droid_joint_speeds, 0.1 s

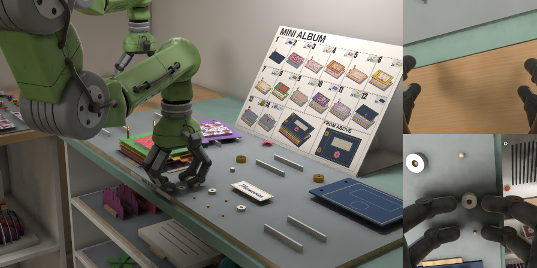R joints -26 -29 40 86 139 120 -6, 345 -67 814, 0 0 -100, -99 14 0, 24, tips 18 -20 131, 18 20 131, -18 19 131, -18 -19 130. L joints 29 36 24 30 35 -109 -11, 576 477 887, 0 0 -100, -96 28 0, 122, tips 18 69 147, 18 -69 146, -18 -69 147, -18 69 147. Torso joints 782. Base. Camera -225 -936 1277, 55 77 -32, 81 -58 1

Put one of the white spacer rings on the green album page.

[0.00, 0.00, 0.00, 0.00, 0.00, 0.00, 0.00, 0.89, 0.000, 0.030, 0.000, 0.000, -0.026, -0.001, 0.000, -0.026, -0.001, 0.000, 0.026, 0.005, 0.00, 0.01, -0.01, -0.01, 0.00, 0.01, 0.00, 0.03, 0.000, 0.000, 0.000, 0.000, 0.000, 0.000, 0.000, 0.000, 0.000, 0.000, 0.000, 0.000, 0.000, 0.000, 0.000, 0.00]
